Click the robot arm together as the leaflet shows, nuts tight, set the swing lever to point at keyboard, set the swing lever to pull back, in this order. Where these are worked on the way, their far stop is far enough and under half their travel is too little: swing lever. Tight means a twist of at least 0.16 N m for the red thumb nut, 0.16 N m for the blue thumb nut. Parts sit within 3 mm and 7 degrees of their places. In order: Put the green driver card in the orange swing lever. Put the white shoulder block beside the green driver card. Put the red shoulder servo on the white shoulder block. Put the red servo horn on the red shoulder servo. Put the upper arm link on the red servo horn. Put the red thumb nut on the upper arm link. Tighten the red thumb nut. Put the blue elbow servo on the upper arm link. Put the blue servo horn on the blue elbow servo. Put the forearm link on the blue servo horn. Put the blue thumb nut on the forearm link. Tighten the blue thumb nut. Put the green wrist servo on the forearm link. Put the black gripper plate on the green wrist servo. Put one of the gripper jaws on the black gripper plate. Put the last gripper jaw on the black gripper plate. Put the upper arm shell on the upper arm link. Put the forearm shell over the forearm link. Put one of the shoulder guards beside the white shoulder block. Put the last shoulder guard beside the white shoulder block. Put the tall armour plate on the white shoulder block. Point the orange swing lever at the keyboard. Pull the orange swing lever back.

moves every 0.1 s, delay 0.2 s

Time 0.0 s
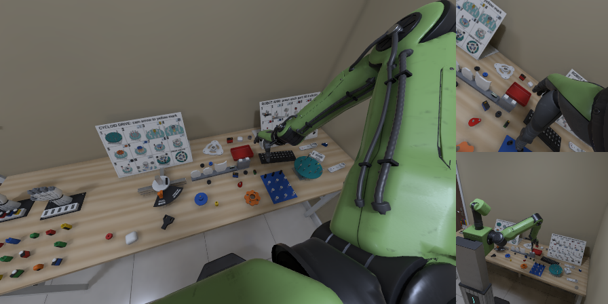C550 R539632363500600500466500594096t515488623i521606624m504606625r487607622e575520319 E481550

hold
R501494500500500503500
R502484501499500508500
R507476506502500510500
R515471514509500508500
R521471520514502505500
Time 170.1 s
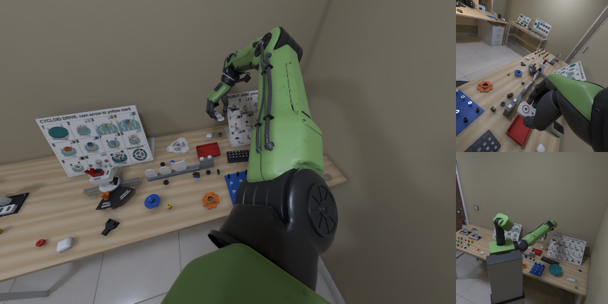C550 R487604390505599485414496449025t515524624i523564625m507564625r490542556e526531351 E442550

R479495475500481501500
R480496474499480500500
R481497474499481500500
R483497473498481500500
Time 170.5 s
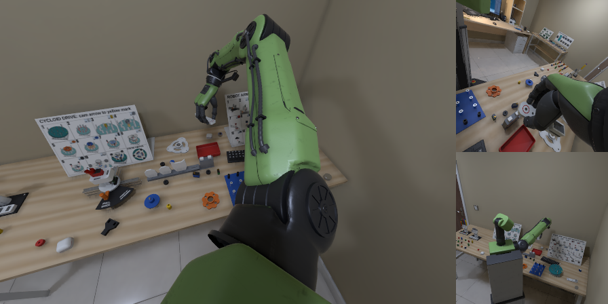C550 R478603380508599487431496427025t514524624i524564625m506565625r490543556e517526350 E442550

R485497472498481500500
R486498471497480501500
R489498477498485501500
R495499488499493500500
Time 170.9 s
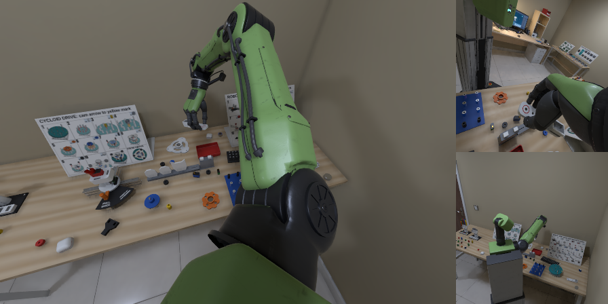C550 R471602369512598487455494411025t514524624i524564625m506565625r490543556e507521347 E442550

hold
hold
Rt502513498
R500499500500500500500
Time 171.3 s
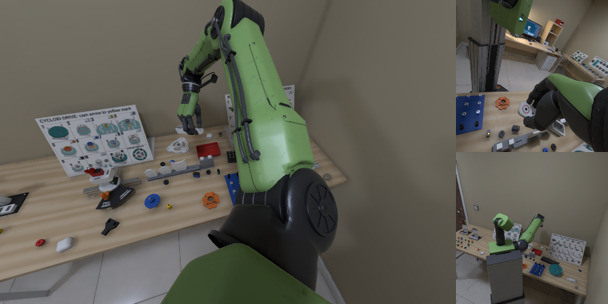C550 R469601364513598487464492407025t514524624i524564625m506565625r490543556e505520347 E442550

hold
R500497499e500496500
R500494500e500493500
R500494500e500493500
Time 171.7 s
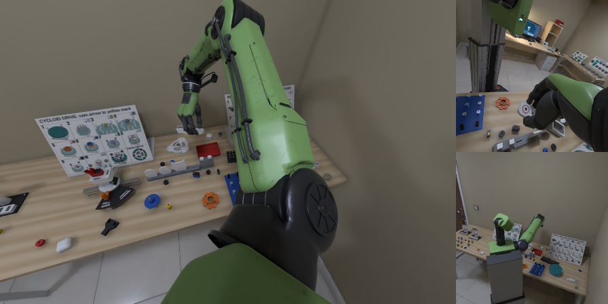C550 R469601364513598486464492407025t515524625i524564625m506565625r490543556e505520347 E442550

hold
hold
hold
hold
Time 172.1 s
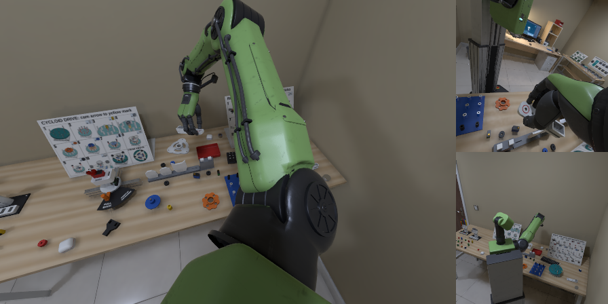C550 R469602364513598487464492407025t515524625i524564625m506565625r490543556e505521347 E442550

hold
B500500505
B500500516
B500500530
R498500499 B500500543
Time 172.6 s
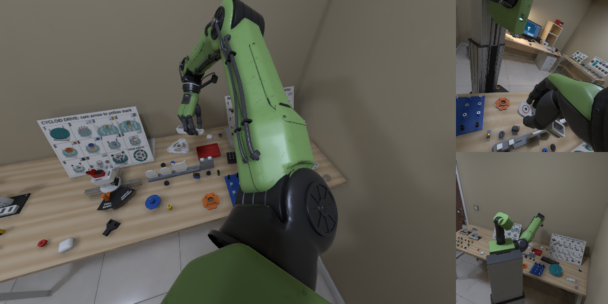C550 R469602364513598486464492407025t515524625i524564625m506565625r490543556e504521347 E442550

B500500553
B500500563
B500500570
R499500499500499500500 B500500576
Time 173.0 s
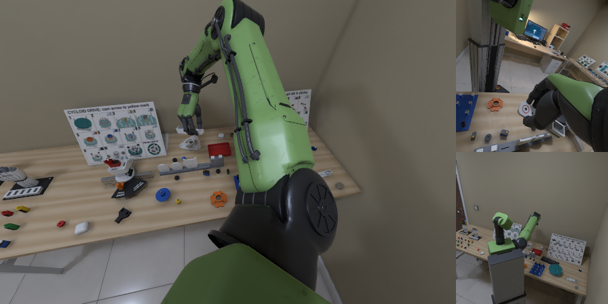C550 R469602364513598486464492407025t515524625i524564625m506565625r490543556e502520346 E442550

B500500579
B500500580
B500500579
B500500576
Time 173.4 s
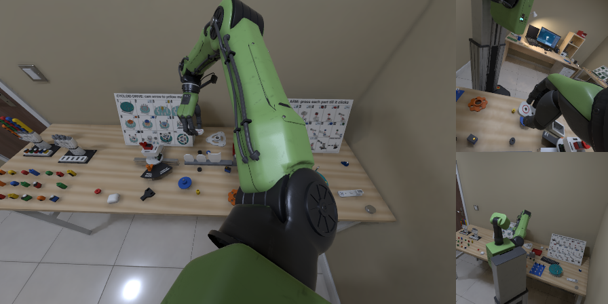C550 R469602364513598487465492407025t515524625i524564625m506565625r490543556e501520346 E442550

B500500570
B500500563
B500500554
R501499500 B500500544
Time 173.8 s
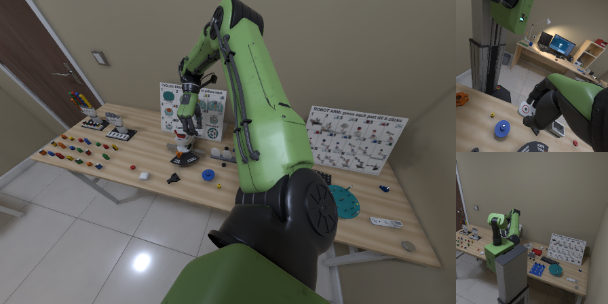C550 R469602364513598487465492407025t515524625i524564625m506565625r490543556e502520346 E442550

B500500531
B500500518
R502500500500501501500 B502500505
R502500501 B511500494
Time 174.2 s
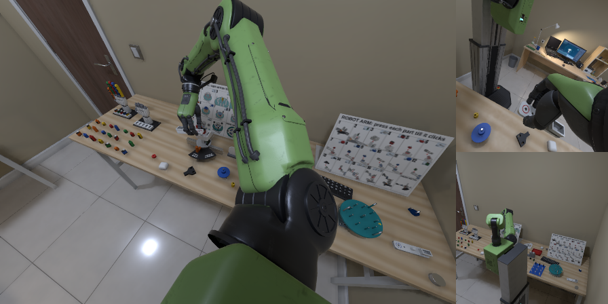C550 R469602364513598487465492407025t515524625i524564625m506565625r490543556e504521347 E442550

B526500485
B541499477
Rt500512497i499494498 B552499471
B558498467
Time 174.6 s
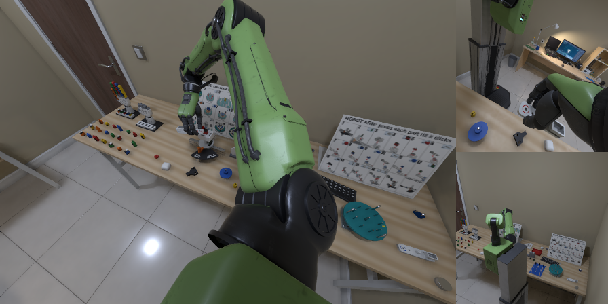C550 R469601365512598487464492407025t515524625i524564625m506565625r490543556e503521349 E442550

B561498466
B559498467
B553499472
B542499478
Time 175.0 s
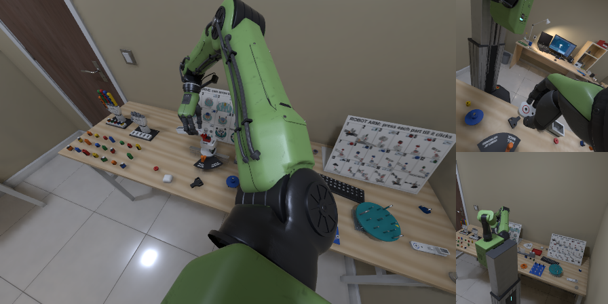C550 R469602364513598486464492407025t514524625i524564625m506564625r490543556e504521348 E442550

B528499485
B513500493
hold
hold
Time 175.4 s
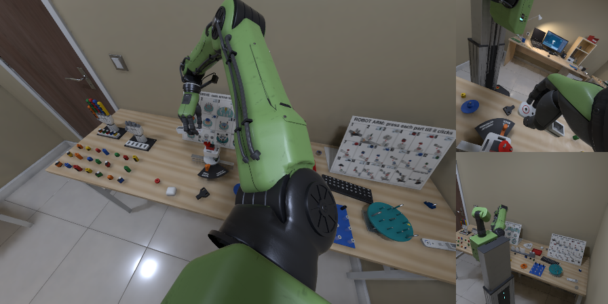C550 R470602364513598486464492407025t514524625i524564625m506564625r490543556e507521346 E442550

hold
hold
hold
hold
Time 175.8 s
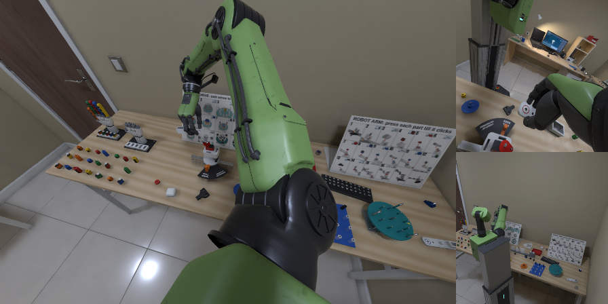C550 R469602364512598487464492407025t514524625i524564625m506564625r490543556e505521347 E442550

hold
hold
hold
hold
